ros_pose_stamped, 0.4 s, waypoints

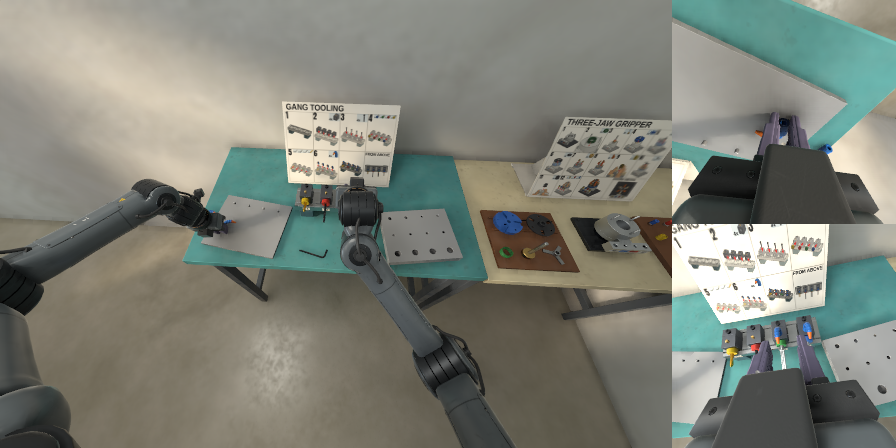R 627 70 1097, 75 15 -65, 21 -98 1, 37. L 497 516 887, 25 8 -97, -29 96 0, 16. Base. Head 15 60. Camera 225 17 1591, 49 13 -86, 26 -97 0
right_pose: {position: {x: 0.6267, y: 0.0703, z: 1.0971}, orientation: {x: -0.902, y: -0.095, z: -0.418, w: 0.040}}
right_gripper: {position: 0.0370}
left_pose: {position: {x: 0.4966, y: 0.5155, z: 0.8867}, orientation: {x: -0.146, y: 0.981, z: 0.020, w: 0.128}}
left_gripper: {position: 0.0160}
base: {forward: 0.0000, left: 0.0000, turn_left: 0.000}
head: {pan: 0.260, tilt: 1.039}

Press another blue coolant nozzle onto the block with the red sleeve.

right_pose: {position: {x: 0.6267, y: 0.0703, z: 1.0972}, orientation: {x: -0.902, y: -0.095, z: -0.418, w: 0.040}}
right_gripper: {position: 0.0420}
left_pose: {position: {x: 0.4964, y: 0.5126, z: 0.9107}, orientation: {x: -0.133, y: 0.983, z: 0.014, w: 0.129}}
left_gripper: {position: 0.0000}
base: {forward: 0.0000, left: -0.0002, turn_left: 0.000}
